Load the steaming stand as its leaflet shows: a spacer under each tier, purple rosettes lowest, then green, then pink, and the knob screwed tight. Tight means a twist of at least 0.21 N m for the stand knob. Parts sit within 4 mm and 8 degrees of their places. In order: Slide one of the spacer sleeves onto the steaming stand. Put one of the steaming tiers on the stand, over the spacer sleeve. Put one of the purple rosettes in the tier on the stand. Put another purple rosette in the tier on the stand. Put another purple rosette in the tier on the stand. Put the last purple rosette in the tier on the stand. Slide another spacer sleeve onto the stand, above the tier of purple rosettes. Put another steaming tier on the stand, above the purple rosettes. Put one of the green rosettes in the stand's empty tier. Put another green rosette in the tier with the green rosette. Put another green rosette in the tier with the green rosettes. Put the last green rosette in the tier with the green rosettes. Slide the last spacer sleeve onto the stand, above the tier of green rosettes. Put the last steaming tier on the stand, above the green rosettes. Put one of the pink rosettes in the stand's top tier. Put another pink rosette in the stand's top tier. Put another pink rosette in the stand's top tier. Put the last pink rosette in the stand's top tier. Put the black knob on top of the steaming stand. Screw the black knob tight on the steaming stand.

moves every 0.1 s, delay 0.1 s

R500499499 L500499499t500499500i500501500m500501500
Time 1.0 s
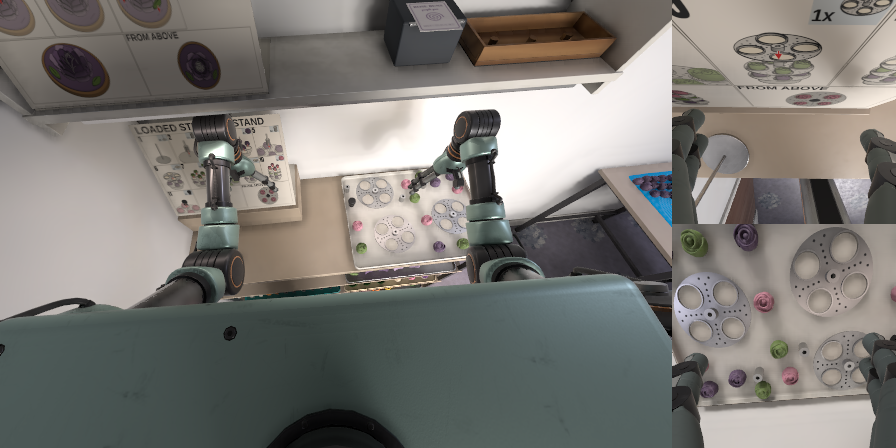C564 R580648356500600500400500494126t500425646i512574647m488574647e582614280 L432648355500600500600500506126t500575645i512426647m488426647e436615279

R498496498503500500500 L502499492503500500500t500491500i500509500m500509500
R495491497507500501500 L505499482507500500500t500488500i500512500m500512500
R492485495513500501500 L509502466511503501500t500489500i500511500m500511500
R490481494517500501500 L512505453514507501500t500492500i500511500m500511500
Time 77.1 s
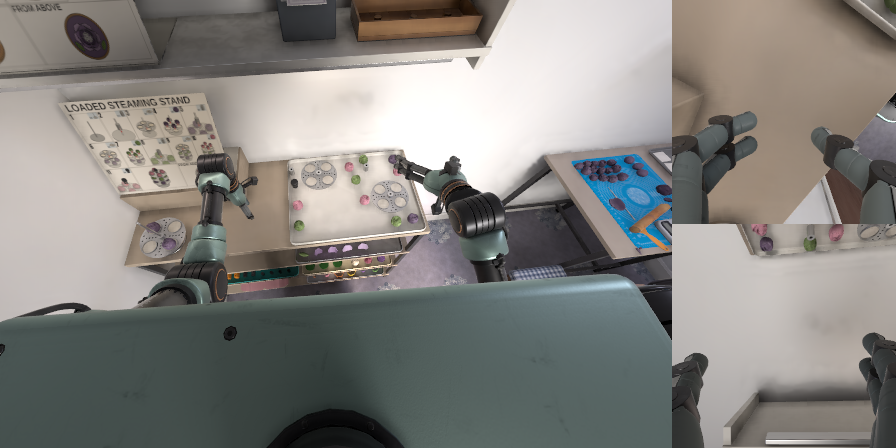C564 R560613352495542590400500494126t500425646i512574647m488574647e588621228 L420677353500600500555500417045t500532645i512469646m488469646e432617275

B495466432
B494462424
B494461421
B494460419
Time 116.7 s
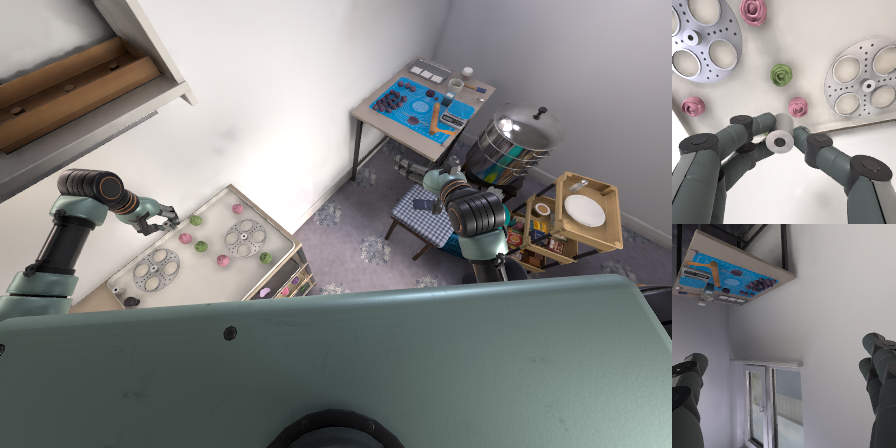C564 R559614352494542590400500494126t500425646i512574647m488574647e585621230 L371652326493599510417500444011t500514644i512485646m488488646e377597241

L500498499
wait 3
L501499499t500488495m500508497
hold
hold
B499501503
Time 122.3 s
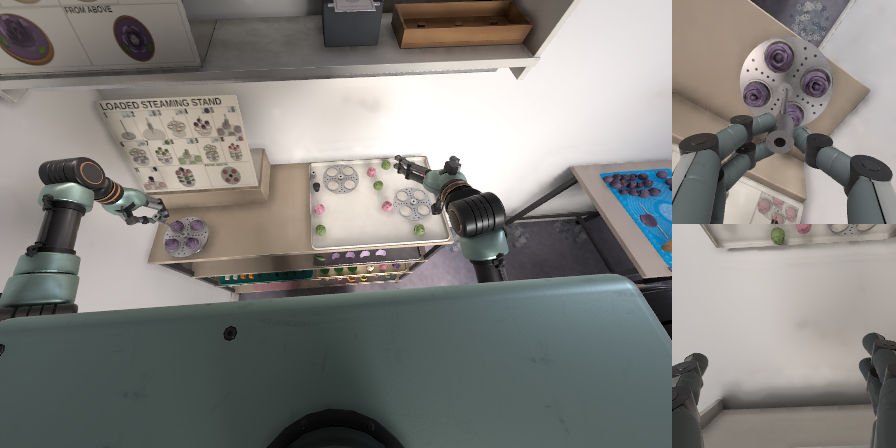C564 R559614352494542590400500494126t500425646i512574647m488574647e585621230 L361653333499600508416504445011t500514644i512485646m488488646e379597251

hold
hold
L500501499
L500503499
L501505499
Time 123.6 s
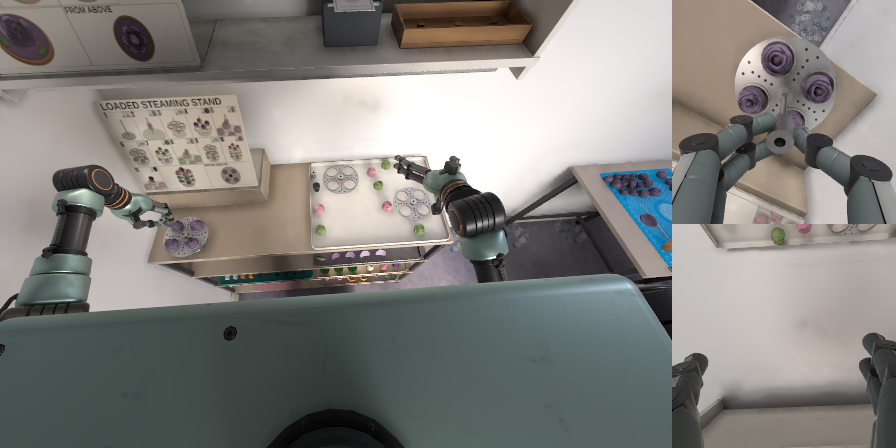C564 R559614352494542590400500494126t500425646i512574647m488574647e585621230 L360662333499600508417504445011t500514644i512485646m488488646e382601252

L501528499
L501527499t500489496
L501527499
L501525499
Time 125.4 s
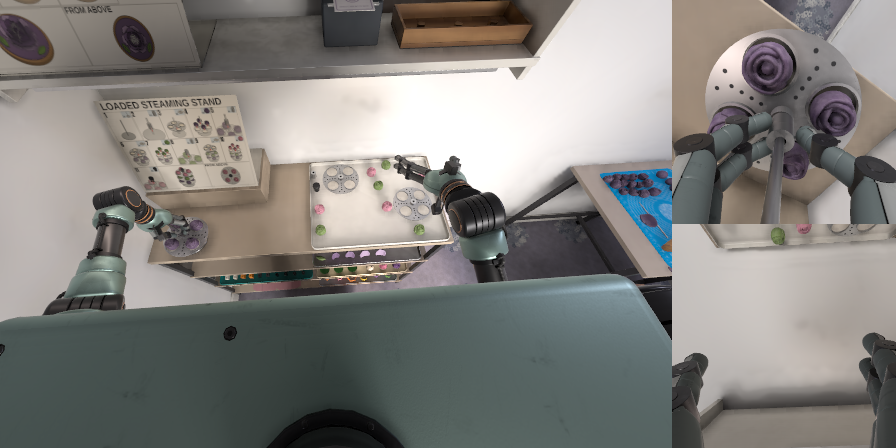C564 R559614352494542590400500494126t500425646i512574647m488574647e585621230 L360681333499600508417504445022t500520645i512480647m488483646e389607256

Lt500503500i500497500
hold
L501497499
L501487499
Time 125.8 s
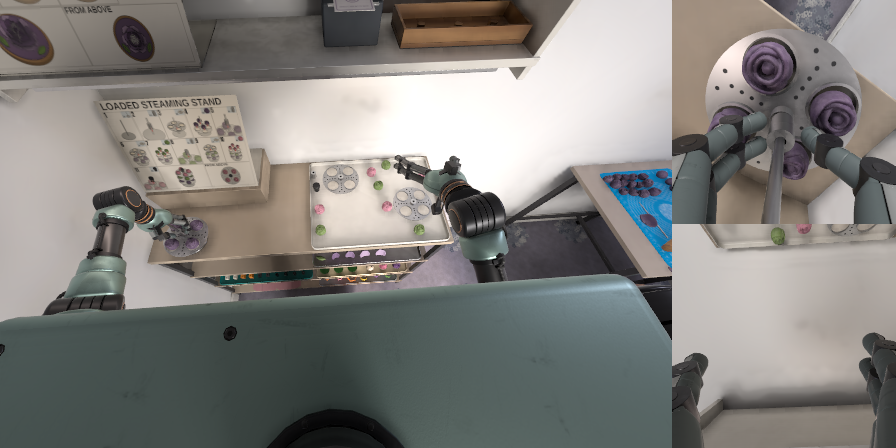C564 R559614352494542590400500494126t500425646i512574647m488574647e585621230 L360681333499600508417504445028t500523645i512477647m488478647e389607256

L503476497
L512470490
L523472481
L535480472
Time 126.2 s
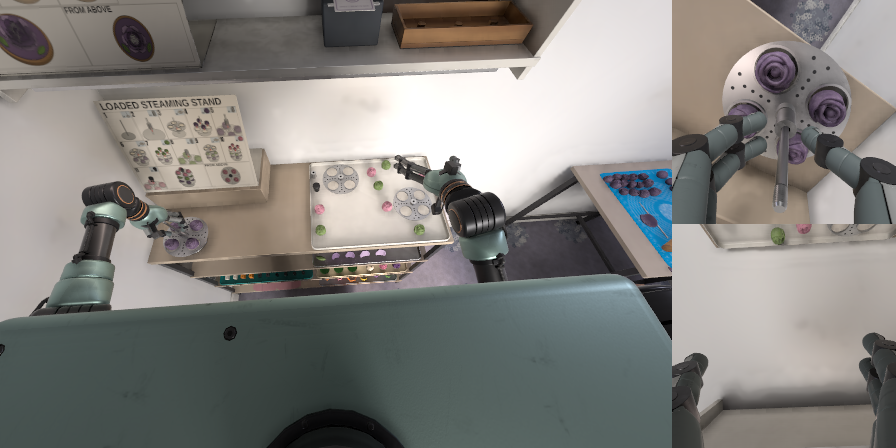C564 R559614352494542590400500494126t500425646i512574647m488574647e585621230 L365670330499600509416504445028t500523645i512477647m488478647e385604247

L541489468
L537495471
L527496479
L514498489
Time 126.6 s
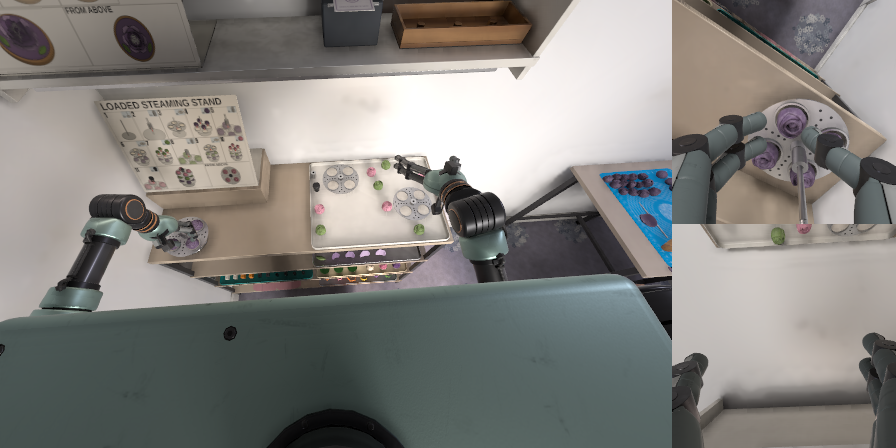C564 R559613352494542590400500494126t500425646i512574647m488574647e585621230 L378667320499600509416504445028t500523645i512477647m488478647e382603237

L505499496
hold
hold
hold
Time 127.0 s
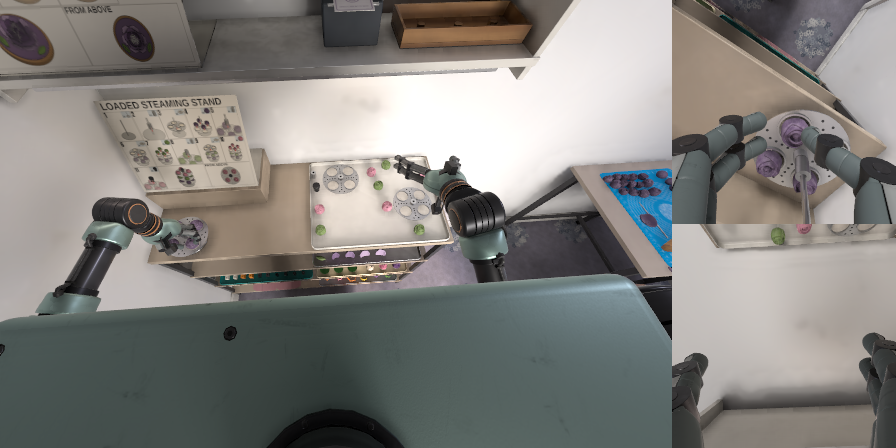C564 R559614352494542590400500494126t500425646i512574647m488574647e585621230 L380667318499600508417504445028t500523645i512477647m488478647e381602234

B502498494
B504494482
B508489468
B510484456
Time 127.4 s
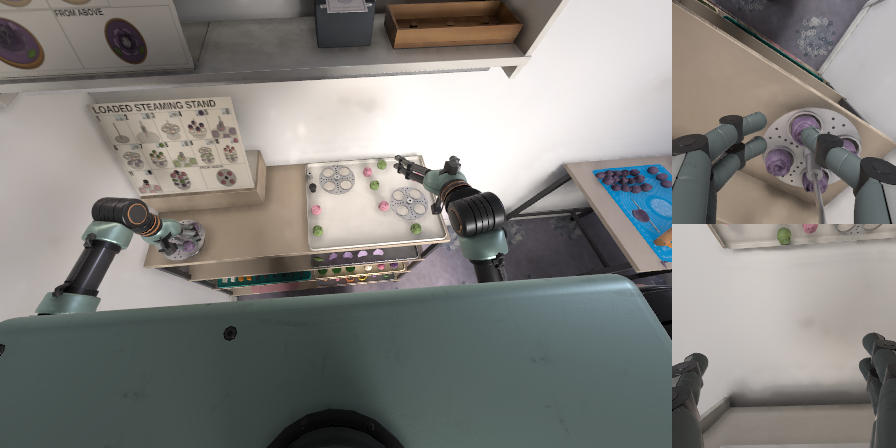C564 R560613353495542591400500494126t500425646i512574647m488574647e586621231 L380667318500600509417504445028t500523645i512477647m488478647e382602235

B513480445
B515476434
B517474427
B517472423
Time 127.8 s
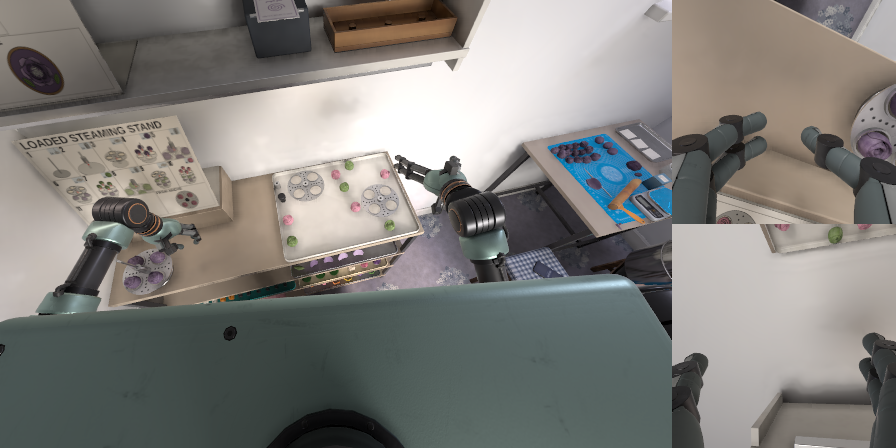C564 R560614352494542590400500494126t500425646i512574647m488574647e586621230 L380667318499600508417504445028t500523645i512477647m488478647e381602234

B517472421
B518471418
B517472420
B516473425
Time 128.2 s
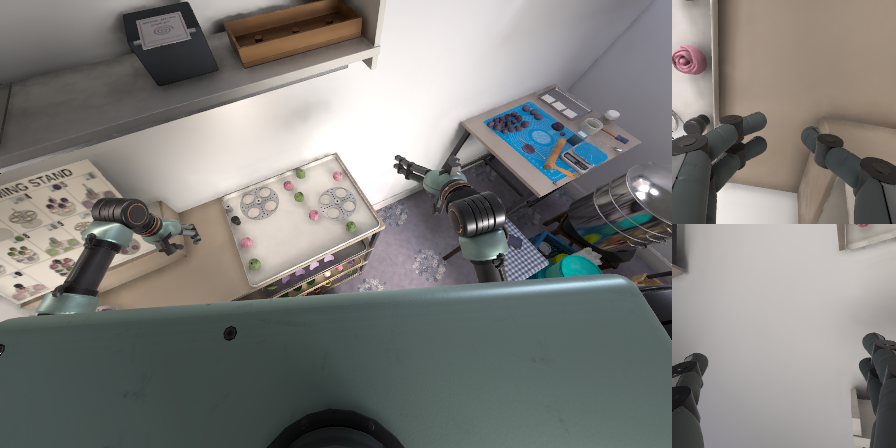C564 R559613352494542590400500494126t500425646i512574647m488574647e584621231 L380667318499600508417504445028t500523645i512477647m488478647e380602229

B515475431
B514480442
B511483452
B508488464
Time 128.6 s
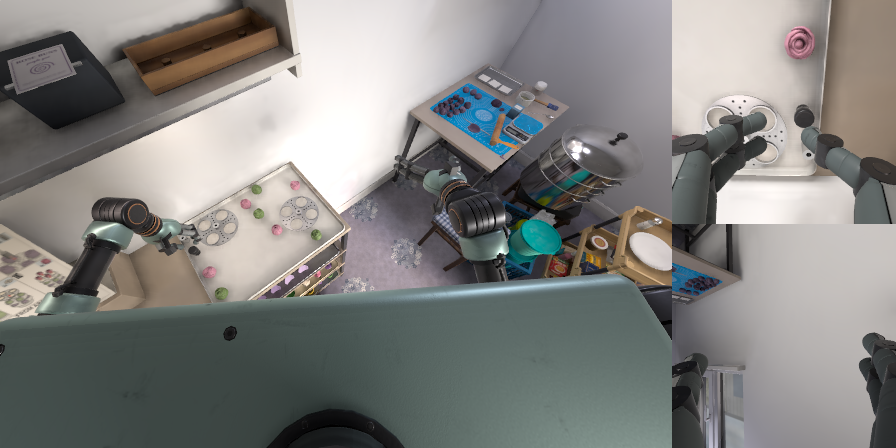C564 R559614352494542590400500494126t500425646i512574647m488574647e584621229 L379667317499600508417504445028t500523645i512477647m488478647e380602233

B505492477
hold
hold
hold
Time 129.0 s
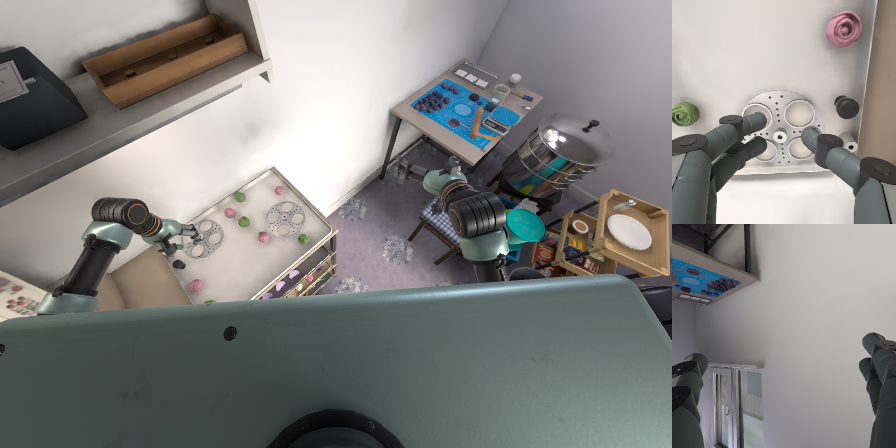C564 R559614352494542590400500494126t500425646i512574647m488574647e585621230 L380667318499600508417504445028t500523645i512477647m488478647e380602233

hold
hold
hold
hold
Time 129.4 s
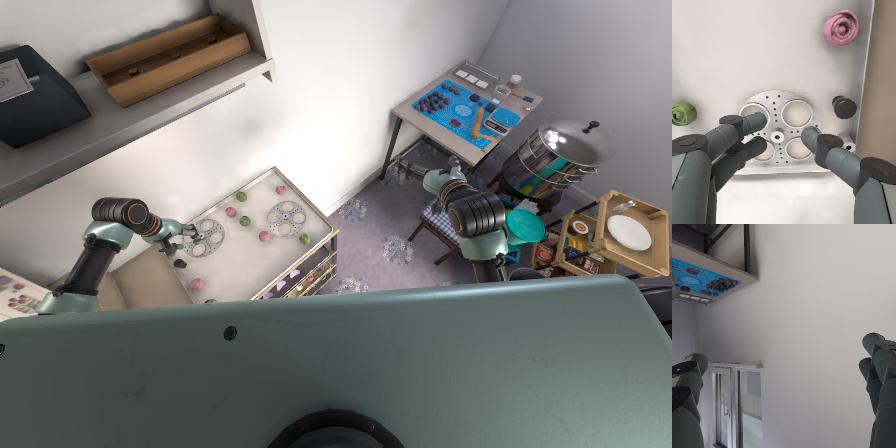C564 R559614353494542590400500494126t500425646i512574647m488574647e585621230 L380667318499600508417504445028t500523645i512477647m488478647e381602234

hold
hold
hold
L496504508499498500500
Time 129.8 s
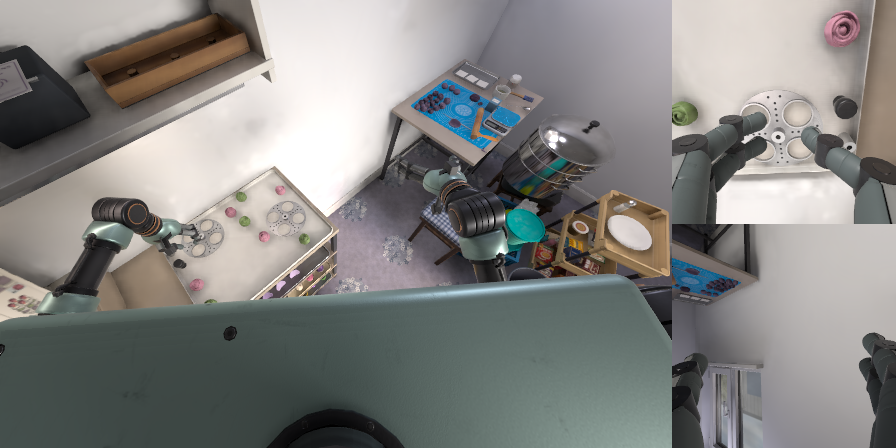C564 R559614352494542590400500494126t500425646i512574647m488574647e585621230 L380667318499600508417504445028t500523645i512477647m488478647e381602234

L491509519497495500500
L486514531496492499500
L483517537495491499500
L486515531496492500500
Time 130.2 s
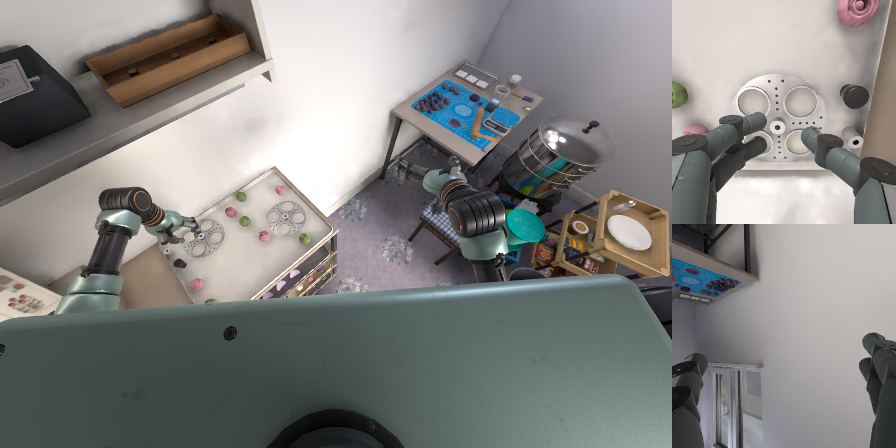C564 R559614353494542590400500494126t500425646i512574647m488574647e585621231 L375672327500600504421503438028t500523645i512477647m488478647e387608244

L490511523497494500500
L495505510
L499501502500499501500
L500499498
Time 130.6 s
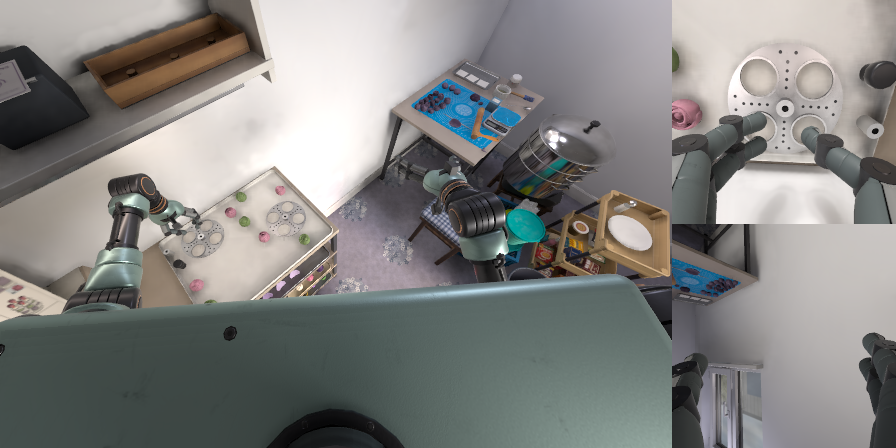C564 R559614352494542590400500494126t500425646i512574647m488574647e585621230 L372676335500600500426500433028t500523645i512477647m488478647e394609259

hold
L500500499
L500508500
L500518500
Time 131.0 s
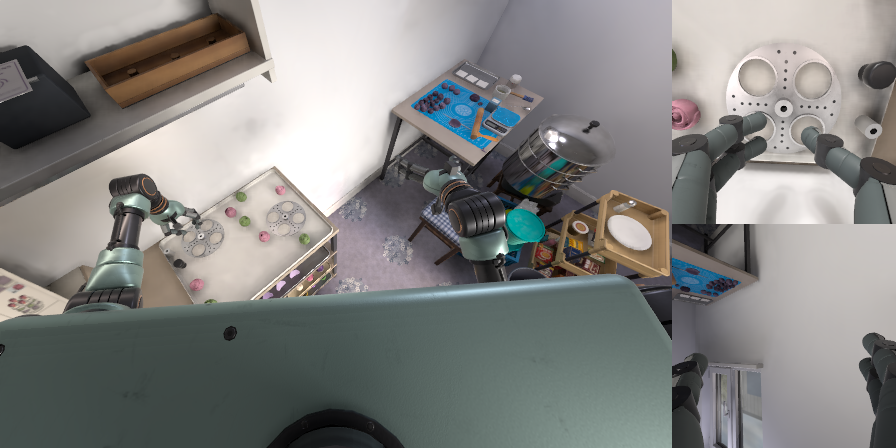C564 R559614352494542590400500494126t500425646i512574647m488574647e585621230 L372677335500600500426500433028t500523645i512477647m488478647e395610259

L501527500
L501532499
L500529499
L501523499
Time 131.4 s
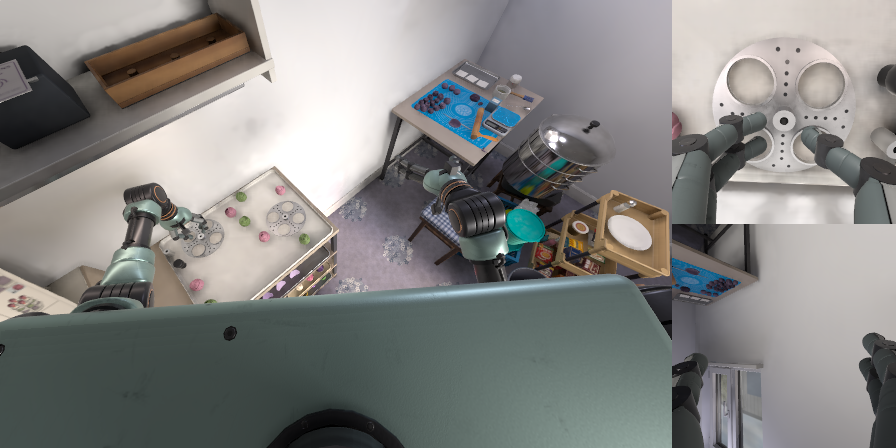C564 R559614352494542590400500494126t500425646i512574647m488574647e585621230 L372690335500600500426500433028t500523645i512477647m488478647e399611263

L501515500
L501509499
L500504499
hold
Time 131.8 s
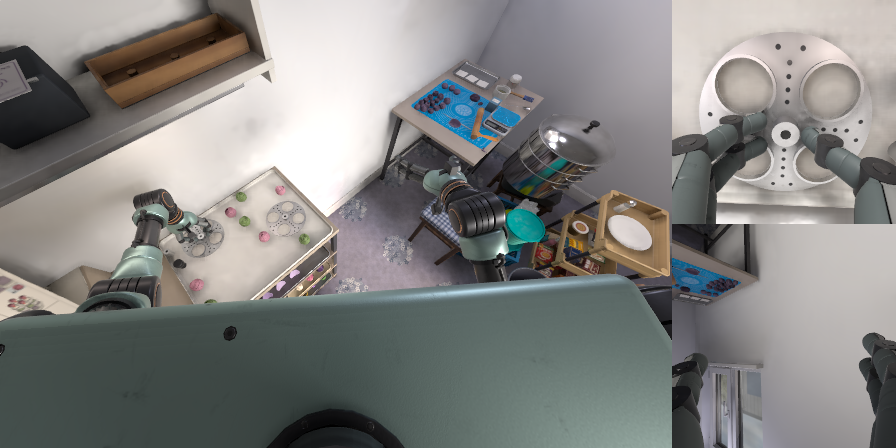C564 R559614352494542590400500494126t500425646i512574647m488574647e585621230 L372694336500600501426500433028t500523645i512478646m488478646e400611265

hold
hold
Lt500496500i500503500m500503500
Li500504500m500504500
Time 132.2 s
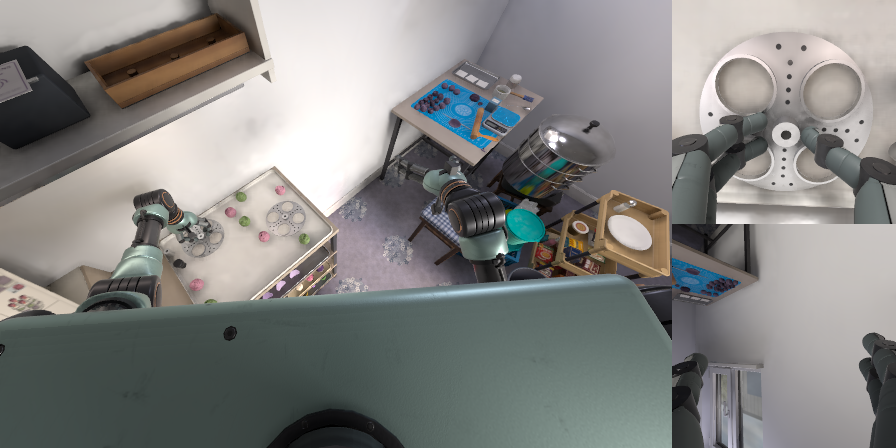C564 R559614352494542590400500494126t500425646i512574647m488574647e584621230 L372694336500600501426501433027t500523645i512478646m488479646e400611265

Lt500496500
Lt500501500i500504501m500499501
Lt500495499i500502500m500502500
Lt500486495i500509497m500508497
Lt500478490i500515494m500515494
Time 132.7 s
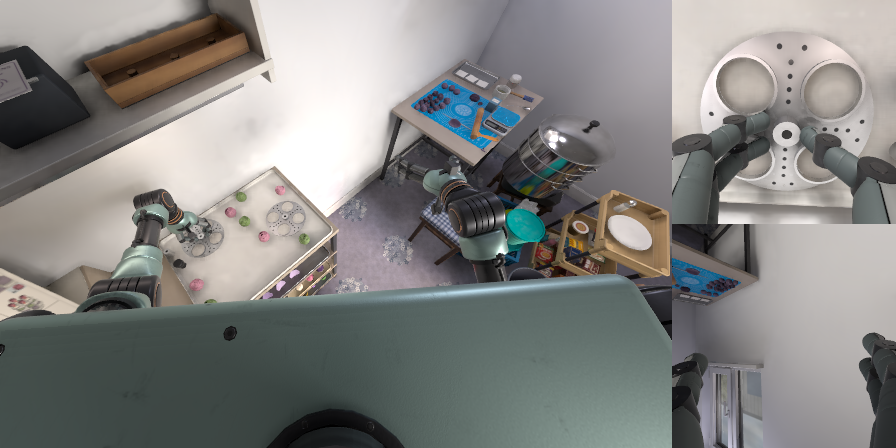C564 R559614352494542590400500494126t500425646i512574647m488574647e584621230 L371694336500600501426500433020t500520645i512482646m488482646e400611265

Lt500478490i500515494m500515494
L500498499t500481492i500515495m500515495
L501489498
L502478498t500484493i500513496m500512496
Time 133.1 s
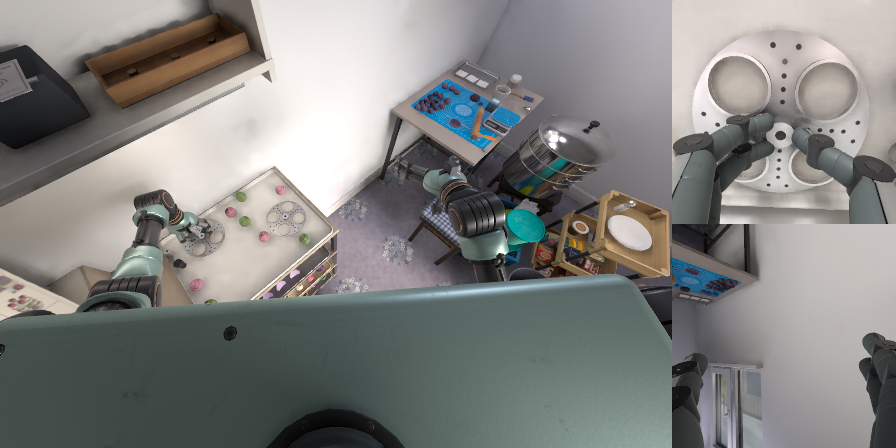C564 R559614352494542590400500494126t500425646i512574647m488574647e585621230 L372694335500600500426500433013t500515644i512484645m488485645e400611264

L505468494t500488495i500511496m500510496
L511465487500502500500t500489495
L521468476500504500500t500486494i500513495m500511496
L529473469500505500500t500484492i500514494m500513495
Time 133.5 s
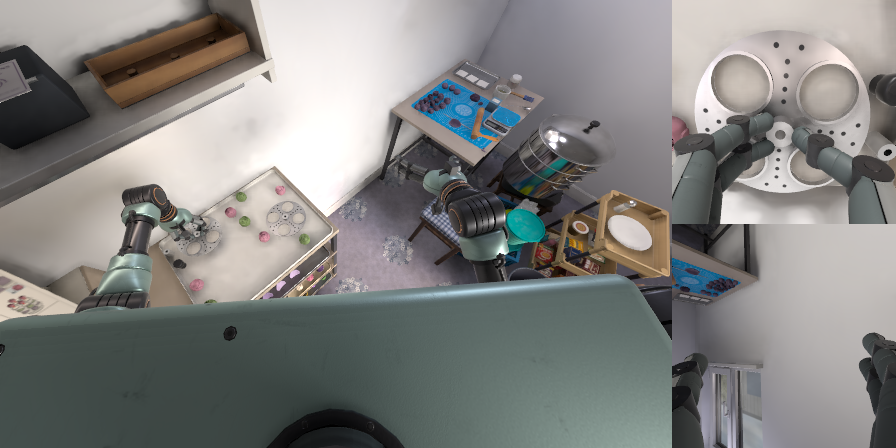C564 R559614352494542590400500494126t500425646i512574647m488574647e585621230 L376681330499600500424500435014t500515644i512484646m488485645e396612253

L533476465500506499500t500482491i500516493m500514494
L534477465500506499500i500516494
L533479465499506500500
L531480467499505500500
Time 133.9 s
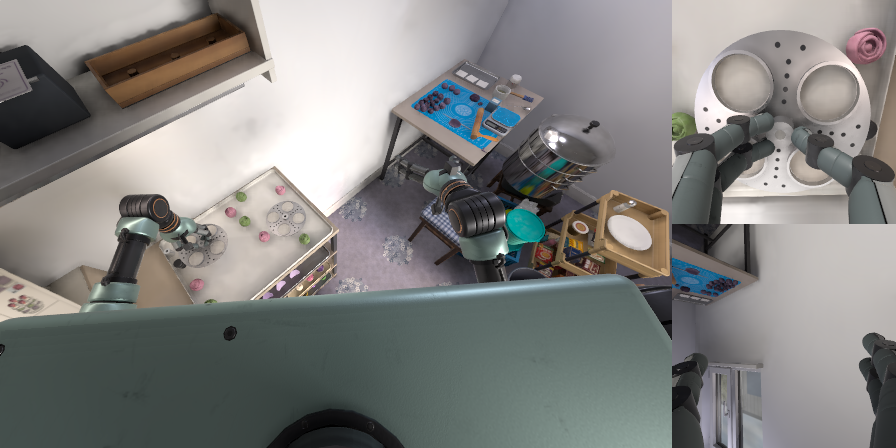C564 R559613352494542590400500494126t500425646i512574647m488574647e585621230 L389672316499600501419500442013t500515644i512484645m488485645e391611237

L525483474499504499500
L518488481500503499500
L510493490
hold
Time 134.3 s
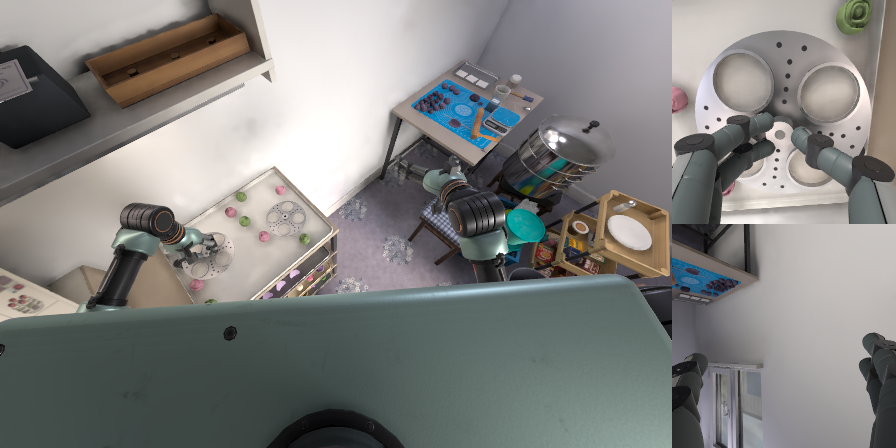C564 R559614353494542590400500494126t500425646i512574647m488574647e585621231 L397667308500600500416500445013t500515644i512484646m488485645e389609229

hold
hold
L500499499
B500500501
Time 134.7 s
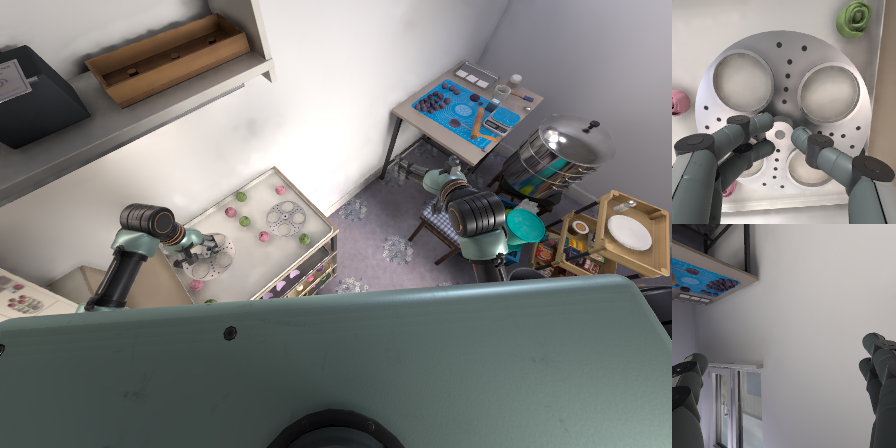C564 R559614352494542590400500494126t500425646i512574647m488574647e585621230 L397667308500600500416500445013t500515644i512484646m488485645e389608229

B496504507
B490510520
B482518535
B475524549
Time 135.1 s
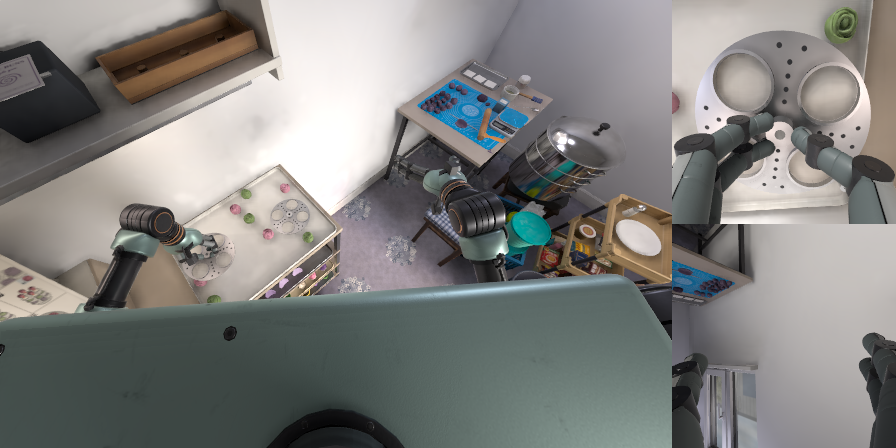C564 R559614352494543590400500494126t500425646i512574647m488574647e584621228 L396667307499600500416499445013t500515644i512484646m488485645e388608230

B469530560
B463535570
B461536574
B459537578
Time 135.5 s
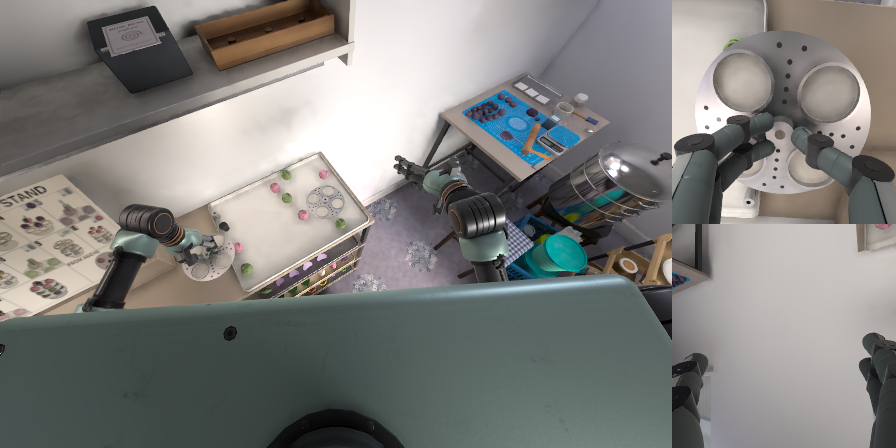C564 R559613352494542590400500494126t500425646i512574647m488574647e586621229 L397667308500600500416500445013t500515644i512484646m488485645e389608228

B459537578
B463535572
Lt500483493i500517493m500513495 B466532566
B472526555
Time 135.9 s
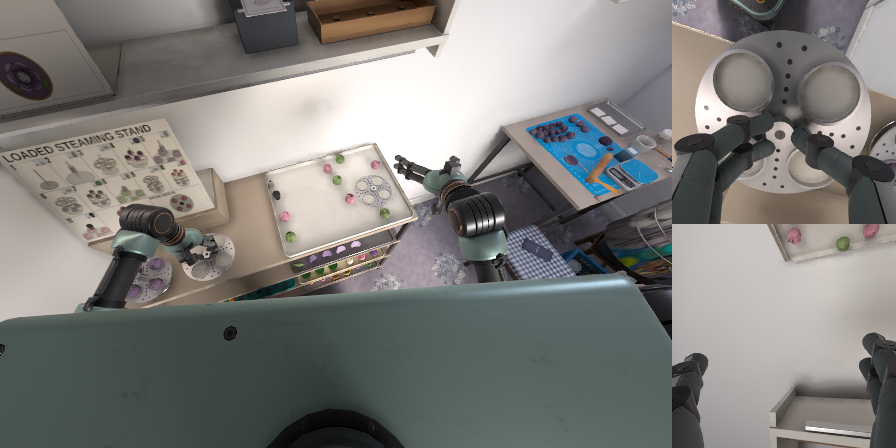C564 R560613352495542591400500494126t500425646i512574647m488574647e587621230 L397667308500600500416500445013t500515644i512484646m488485645e391608233

B477521544
B486514529
B493507514
hold
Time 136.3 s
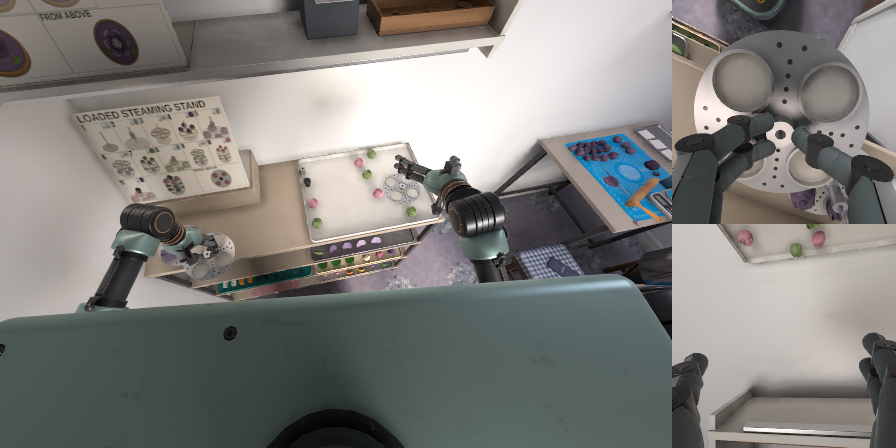C564 R560613353495542591400500494126t500425646i512574647m488574647e587621232 L398667309500600501416501445013t500515644i512484645m488486645e391609231

hold
hold
hold
hold
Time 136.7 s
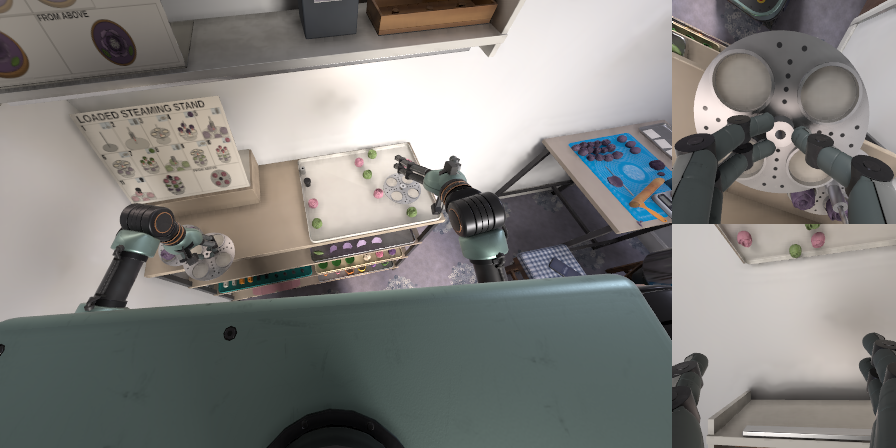C564 R559614352494543590400500494126t500425646i512574647m488574647e584621230 L397667308500600500416500445013t500515644i512484646m488486645e388608228

hold
hold
hold
hold
